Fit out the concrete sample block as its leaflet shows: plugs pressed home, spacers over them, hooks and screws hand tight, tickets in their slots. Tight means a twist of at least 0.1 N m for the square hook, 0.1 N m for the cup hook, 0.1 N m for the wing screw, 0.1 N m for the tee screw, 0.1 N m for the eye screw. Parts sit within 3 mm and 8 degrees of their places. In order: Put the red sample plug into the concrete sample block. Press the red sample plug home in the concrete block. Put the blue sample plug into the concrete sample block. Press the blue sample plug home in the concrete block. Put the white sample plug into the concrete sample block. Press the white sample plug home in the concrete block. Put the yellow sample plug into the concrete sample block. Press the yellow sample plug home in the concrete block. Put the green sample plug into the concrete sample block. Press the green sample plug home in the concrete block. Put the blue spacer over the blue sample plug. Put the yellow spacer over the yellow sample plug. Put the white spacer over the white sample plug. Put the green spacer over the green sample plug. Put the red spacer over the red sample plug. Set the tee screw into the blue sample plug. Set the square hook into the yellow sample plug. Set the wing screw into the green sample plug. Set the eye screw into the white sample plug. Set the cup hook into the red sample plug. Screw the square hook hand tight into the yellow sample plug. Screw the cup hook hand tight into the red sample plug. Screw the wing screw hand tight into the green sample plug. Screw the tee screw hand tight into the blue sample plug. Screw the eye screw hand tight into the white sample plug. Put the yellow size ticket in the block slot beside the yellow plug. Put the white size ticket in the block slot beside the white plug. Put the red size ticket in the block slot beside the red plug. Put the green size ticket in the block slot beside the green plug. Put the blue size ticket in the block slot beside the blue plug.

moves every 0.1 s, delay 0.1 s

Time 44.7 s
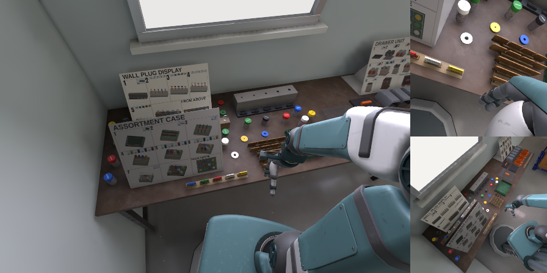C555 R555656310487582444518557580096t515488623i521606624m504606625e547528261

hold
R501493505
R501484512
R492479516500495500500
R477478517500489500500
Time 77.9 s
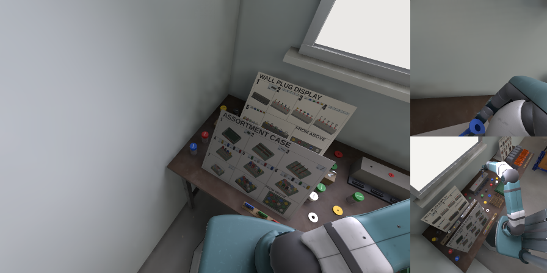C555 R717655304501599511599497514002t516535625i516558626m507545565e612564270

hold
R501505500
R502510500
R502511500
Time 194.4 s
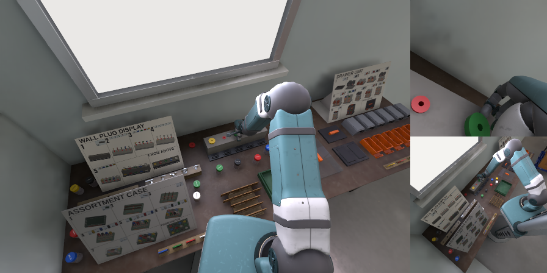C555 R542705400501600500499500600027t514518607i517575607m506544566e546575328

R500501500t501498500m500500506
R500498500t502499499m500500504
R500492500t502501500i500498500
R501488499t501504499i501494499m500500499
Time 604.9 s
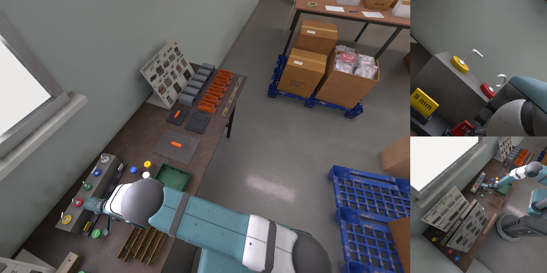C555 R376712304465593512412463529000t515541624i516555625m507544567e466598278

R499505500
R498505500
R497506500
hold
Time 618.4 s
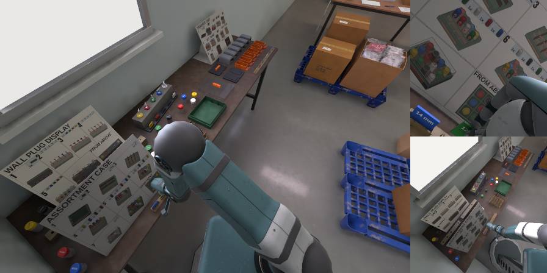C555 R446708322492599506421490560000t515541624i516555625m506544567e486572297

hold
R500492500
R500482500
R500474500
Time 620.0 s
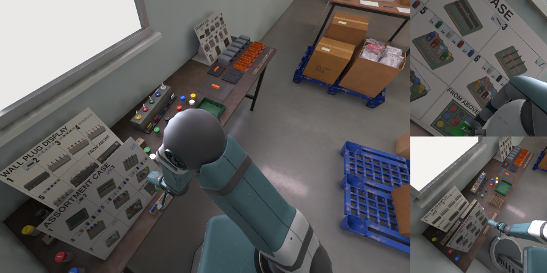C555 R446693322492599506421490560000t515541624i516555625m506544567e493559292

B539500491
B545500489
B551499487
B557499486
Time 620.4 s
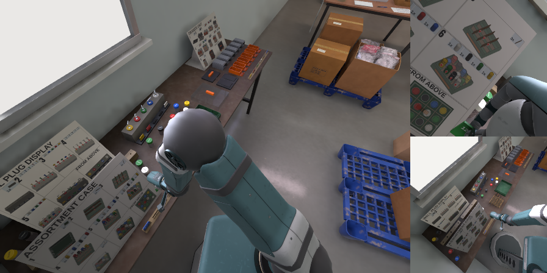C555 R446693322492599506421490560000t515541624i516555625m506544567e493558292

B562499487
B565499486
B568499484
B570499484
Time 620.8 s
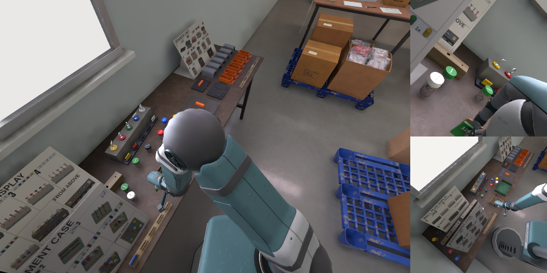C555 R446693322492599506421490560000t515541624i516555625m506544567e493558292

B571499484
B570499484
B569499484
B567499485
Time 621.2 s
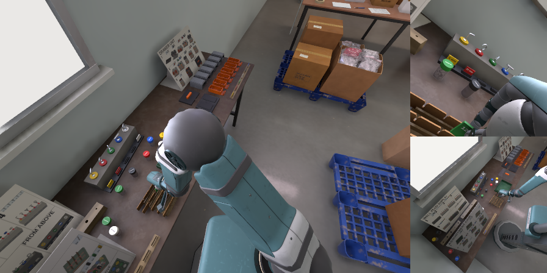C555 R446693322492599506421490560000t515541624i516555625m506544567e493558291

B563499486
B560499486
B555499488
B549499489
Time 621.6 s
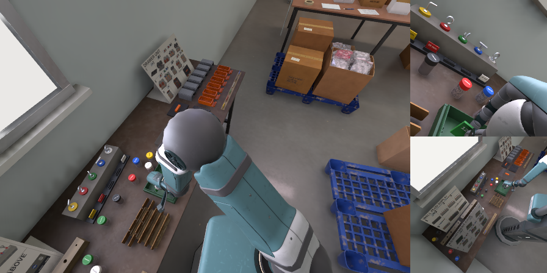C555 R446693322492599506421490560000t515541624i516555625m506544567e493559291

B542500491
B536500493
B529500493
B521500494
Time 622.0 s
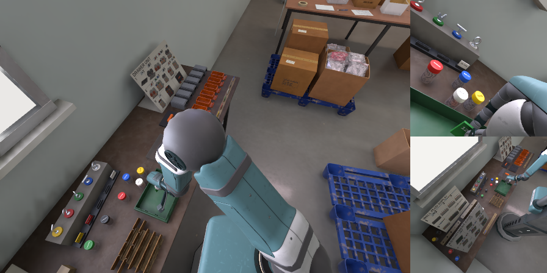C555 R446693322492599506421490560000t515541624i516555625m506544567e493558291

B512500497
hold
hold
hold
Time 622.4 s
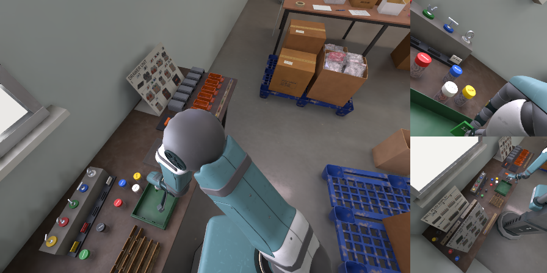C555 R446693322492599506421490560000t515541624i516555625m506544567e493559292

hold
hold
hold
R498500499
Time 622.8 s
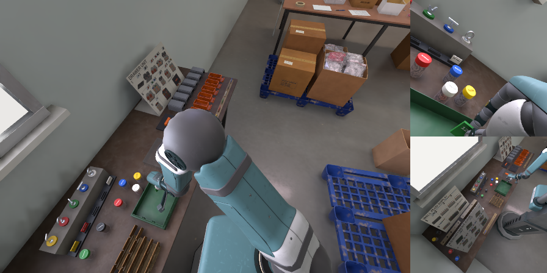C555 R446693322492599506421490560000t515541624i516555625m506544567e493559291

R489500497501498501500
R477501493502495502500
R464500489502493503500
R455499488503493504500
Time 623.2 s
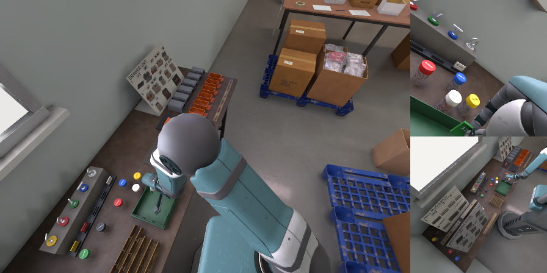C555 R436693320489599508417486555000t515541624i516555625m506544567e489561289

R451499487503492505500
R449499487503492506500
R448503485503493506500
R448506483502493506500
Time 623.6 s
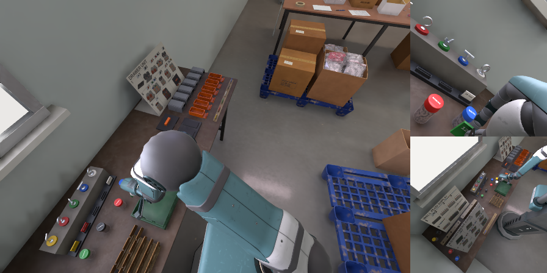C555 R414694315481598510413478544000t515541624i516555625m506544567e481567285

R448510483502493506500
R448513484502494506500
R449514484502494506500
R451514484502494506500
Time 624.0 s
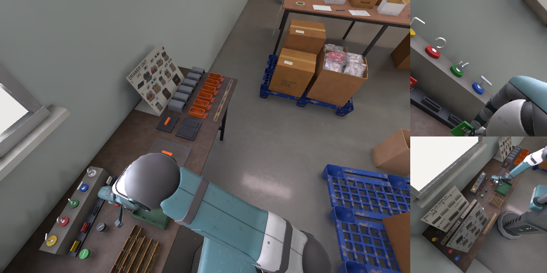C555 R391699308472595511411470535000t515541624i516555625m506544567e472580281

R453514485502495506500
R458514488502496505500
R473515492501497504500
R488514495
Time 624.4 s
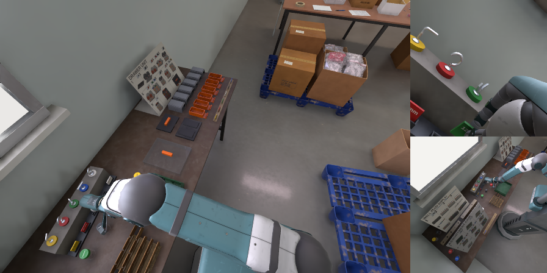C555 R374705304466593511411464529000t515541624i516555625m506544567e466594278

R497509498
hold
hold
hold
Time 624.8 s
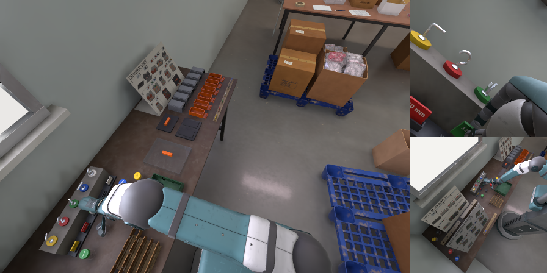C555 R373708303465593511412463528000t515541624i516555625m506544567e466597277

R501505499
R501509499
R500509499
R500507499
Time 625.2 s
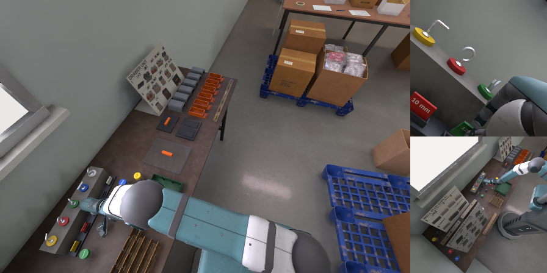C555 R373711303465593511412463528000t515541624i516555625m506544567e465599277

R500506499
R499505500
R497505501
R496504501
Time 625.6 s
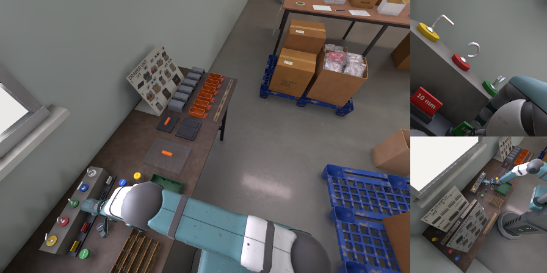C555 R372713303465593511412463528000t515541624i516555625m506544567e465602277

R497502500
hold
Rt502504499
hold
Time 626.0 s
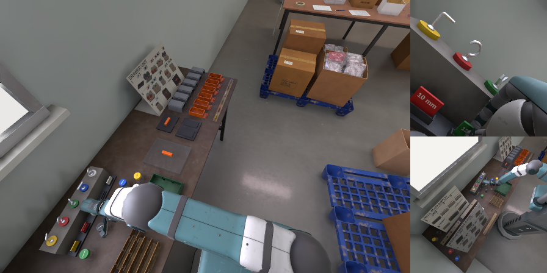C555 R372714303465593511411463528000t515541624i516555625m506544567e464603277

Rt501503499i500496499
Rt500501500i500499500
Rt500499500i500501500
Rt500497500i500503500
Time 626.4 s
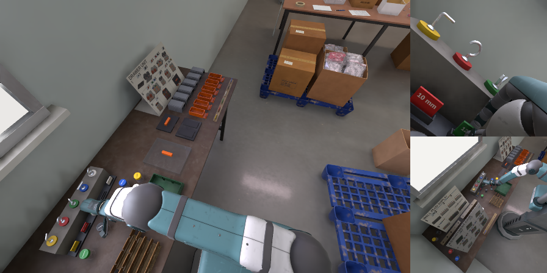C555 R372714303465593511412463528000t515540624i516556626m506544567e465603277

Rt500495500i500505500
Rt500492500i499507500m500500502
Rt500494500i499504500m500501504
Rm500501504
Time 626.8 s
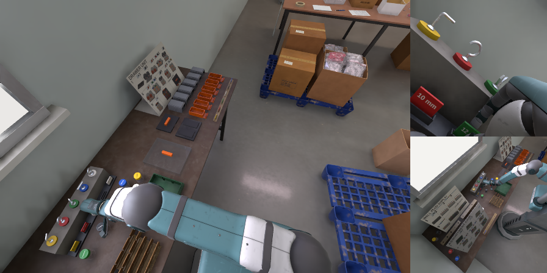C555 R372714303465593511412463528005t515533624i516562626m506544569e465603277

R501499500m500501503
R502492499m500500502
R503484498m500500502
R508479497
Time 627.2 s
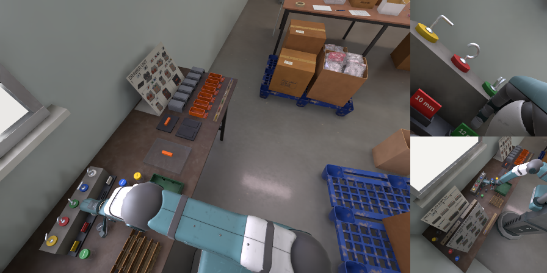C555 R372710302465593511412463528006t515532624i515562626m506544572e465599277

R516477496499500498500m500500502
R529485492499500495500
R540495488498500493500m500499501
R545499486498500493500
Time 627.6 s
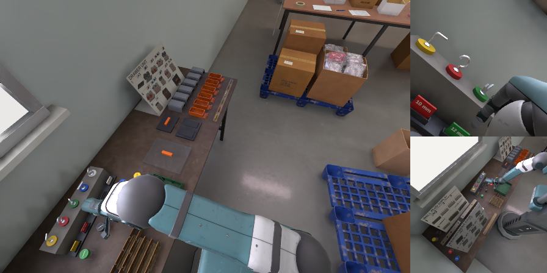C555 R384704299470595510410468529006t515532624i515562626m506544574e468586276

R547500486497500492500
R548501486497500492500
R548502485497500492500
R548501486497500492500
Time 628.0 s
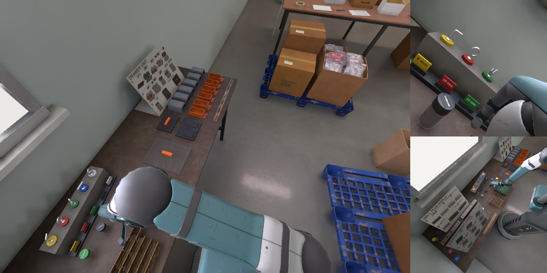C555 R405704292480598506407479530006t515532624i515562625m507544574e472576275

R548500487498500492500
R548499487498500492500
R548499487497500492500
R545499487497501492500
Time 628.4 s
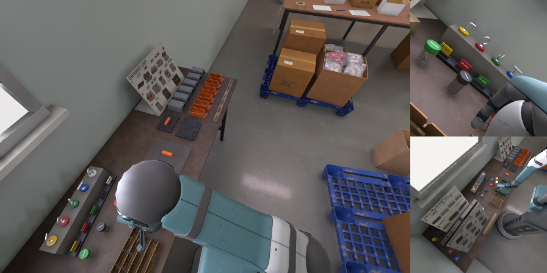C555 R426704286491600503405490531006t515532624i515562625m507544574e476568274

R541499489498500492500
R532500492498500494500
R522500494499500496500
R511500497
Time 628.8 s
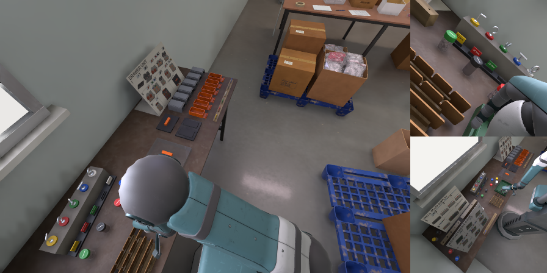C555 R441704282499600500405499531006t515532624i515562625m507544574e479564274

hold
hold
hold
B498500500
B493500501
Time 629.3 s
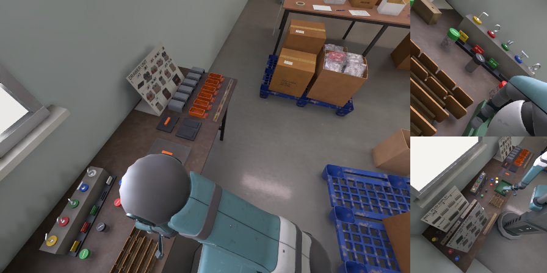C555 R442704282500600500405500531006t515532624i515562625m507544574e479563273

B486500503
B477500505
B469500507
B463500509
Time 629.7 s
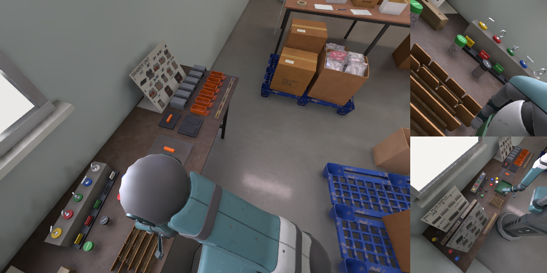C555 R441704282500600500405500531006t515532624i515562625m507544574e479563273

B457499510
B450499511
B444499510
B440499511
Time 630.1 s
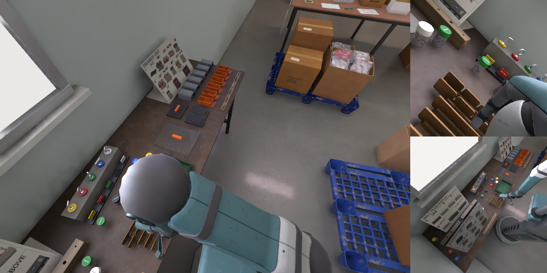C555 R441704282500600500405500531006t515532624i515562625m507544574e479563273

B436499512
B433499513
B431499514
B430499514
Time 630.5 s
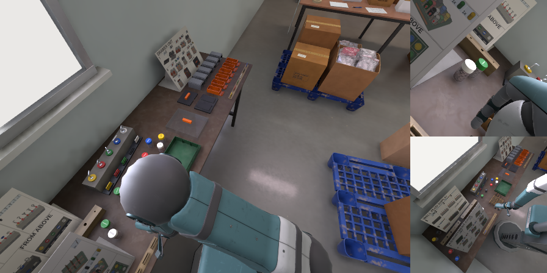C555 R442704282500600500405500531006t515532624i515562625m507544574e479563274

B429499514
B429499514
B431499514
B433499513
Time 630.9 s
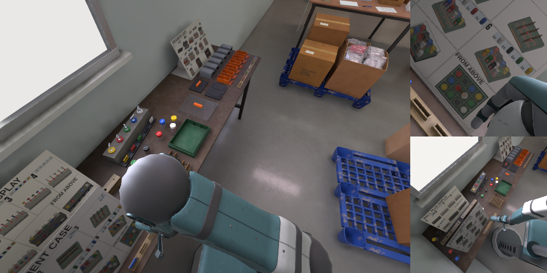C555 R442704282500600500405500531006t515532624i515562625m507544574e479563274

B435499513
B439499512
B444499511
B450500509
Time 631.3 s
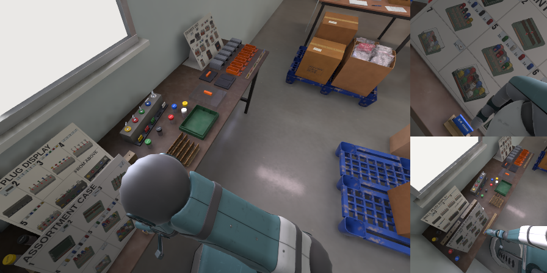C555 R442704282500600500405500531006t515532624i515562625m507544574e479563274

B456500508
B462500508
B469500507
B477500505
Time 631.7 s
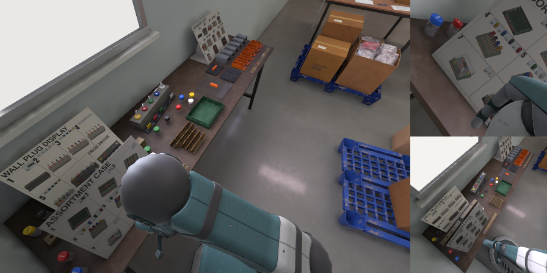C555 R442704283500600500405500531006t515532624i515562625m507544574e479563274

B484500504
B492500502
hold
hold
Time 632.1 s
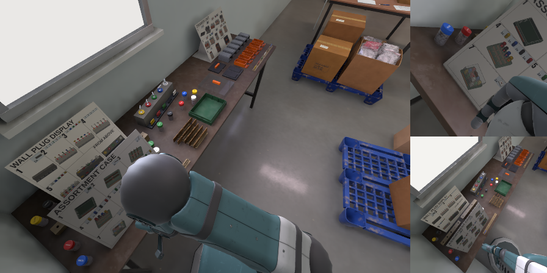C555 R442704282500600500405500531006t515532624i515562625m507544574e479563274

hold
hold
hold
hold
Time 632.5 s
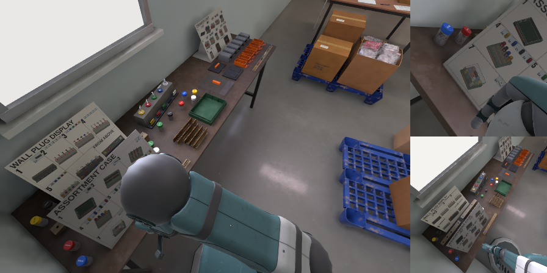C555 R442704282500600500405500531006t515532624i515562625m507544574e479563274

R500500502t500499500i500501500
R501499511500503501500t500497500i500502500
R501498523501506502500
R502498536501509503500
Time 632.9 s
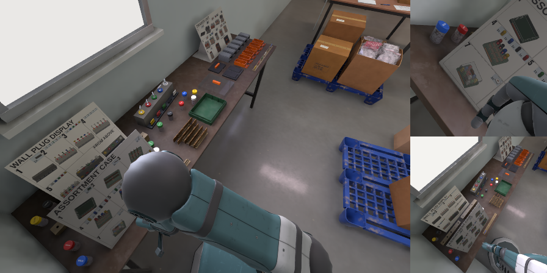C555 R442703287498600501407498535009t515530624i515563625m507544574e480564277

R503498544501511503500
R503497547502511504500
R504498548502511504500
R504504543502510503500
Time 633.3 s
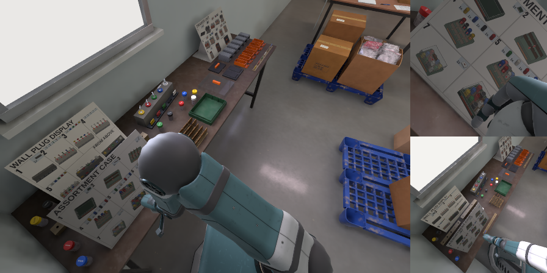C555 R442702306493600503414492550010t515529624i515564625m507544574e484565287

R504511535502507502500
R503516521
R502517508
R501511502
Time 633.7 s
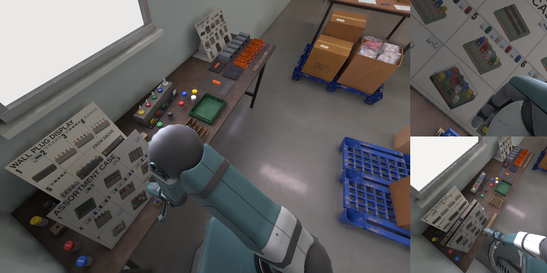C555 R443709316492600505417490556010t515529624i515564625m507544574e483572293

hold
R501500500
hold
R500501500
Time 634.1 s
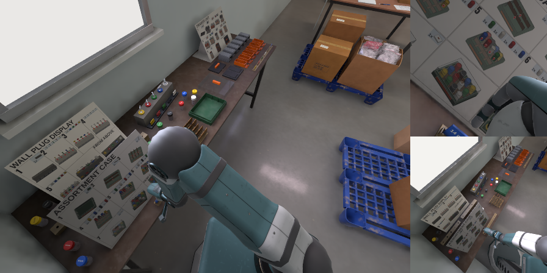C555 R443709316492600506417490555010t515529624i515564625m507544574e483572294

R497506500
R495512500
R496514500
R498513500
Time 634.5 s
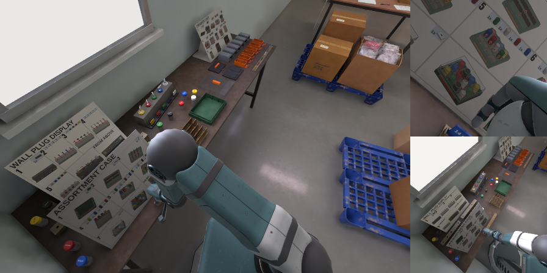C555 R442714316492600505417490555010t515529624i515564625m507544574e481577295

R500507500
R500502500
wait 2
Rt500505500i500495500
hold
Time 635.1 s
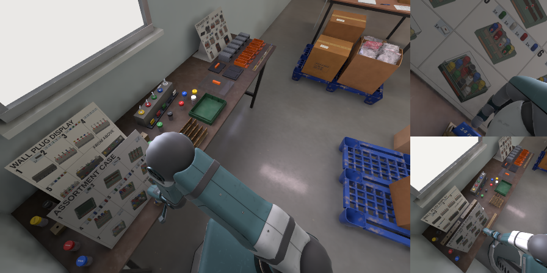C555 R442716316492599505417490555009t515529624i515563625m507544574e480579295

Rt500505500i500494500
Rt501505500i501494500
Ri501494500
Rt500504500i501494500
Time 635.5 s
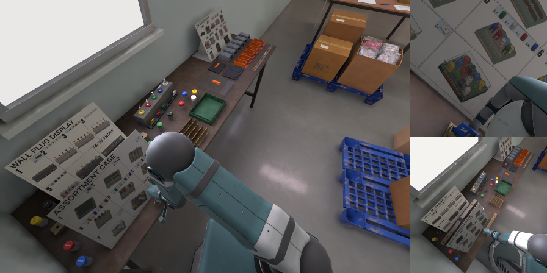C555 R442716316492599505417490555000t515536624i516556626m506543574e480579295

Rt500504500
Rt500505500
Rt500503499i500495499
Rt500504498i501493498m500500497
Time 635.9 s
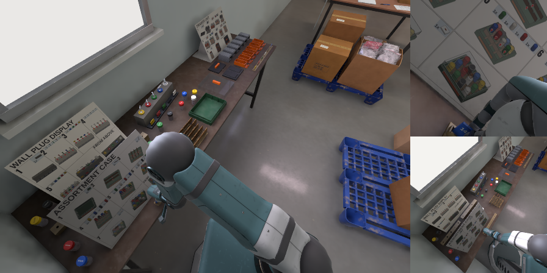C555 R442716316492599505417490555000t515539625i516554626m506543574e480579295

hold
Rt500508498i501493498m500500497
Rt501508498m500500497
Rm500500497
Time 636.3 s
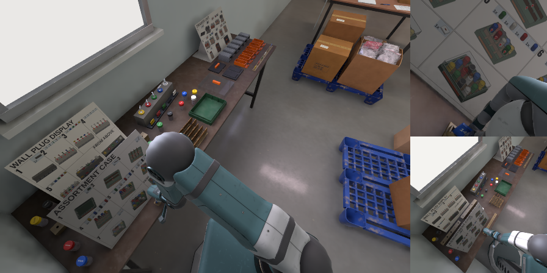C555 R442716316492599505417490555000t515538625i517551626m506544570e480579295

hold
Rm500500498
R500498500
R500496500
R500491500
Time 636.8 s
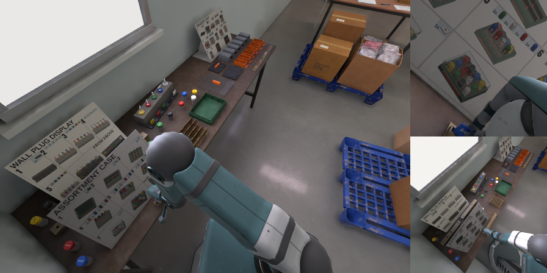C555 R442715316492600505417490555000t515538625i517551626m507544567e481578295

R500486500
R500484499
R501486499
R501492500
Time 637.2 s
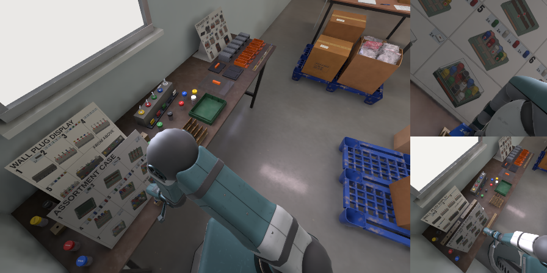C555 R442710316492599505417490555000t515538625i517551626m507544567e483572293

hold
hold
R500491499
R501482499
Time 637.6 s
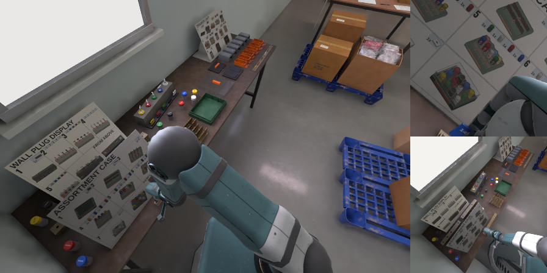C555 R442708316492600505417490555000t515538625i517551626m507544567e484570293

R501474500
R500471501
R500475501
R500482500
